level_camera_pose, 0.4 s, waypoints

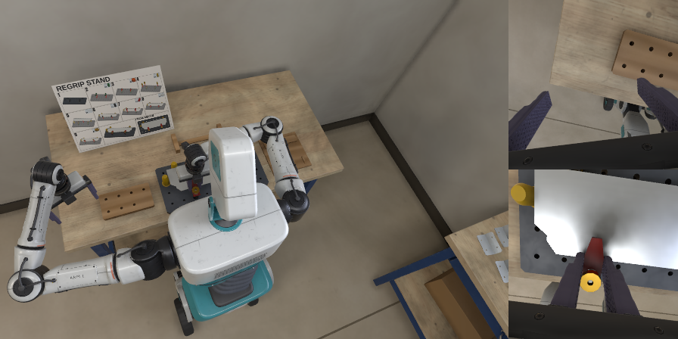R -57 1269 607, -1 100 1, 94 1 35, 27. L -444 1159 446, 0 100 1, 71 0 70, 128. Base. Camera 1328, 13 87 48, 99 -15 0
R486817402499600501594501535027 L389790361500600501571500570128 B500500500

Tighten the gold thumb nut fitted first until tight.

R486818401499600501593500536000 L389790362
